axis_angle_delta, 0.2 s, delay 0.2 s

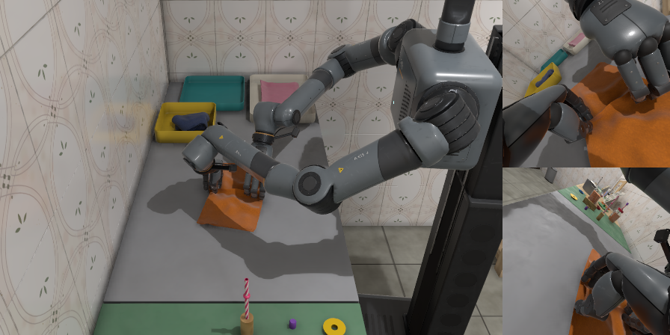R 471 -51 838, 7 1 -100, 12 99 1, 35, tips 17 21 123, 26 73 125, 6 72 124, -15 73 121. L 606 -43 836, 0 -1 -100, 0 100 -1, 0, tips 17 -42 121, 24 -56 124, 6 -57 124, -13 -52 121. Base. Camera 379 1099 1734, 8 -81 -58, -99 -10 0

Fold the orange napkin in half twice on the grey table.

right position: 0.0 0.0 -0.5; gripper: 3.4; thumb: 0.0 0.0 0.0; index: 0.0 -0.1 -0.1; middle: 0.0 0.0 0.0; ring: 0.0 0.0 0.0
left position: 0.0 0.0 -0.1; thumb: 0.3 -2.1 -1.1; index: -0.1 1.4 -0.5; middle: 0.0 0.7 -0.4; ring: 0.0 0.0 0.0
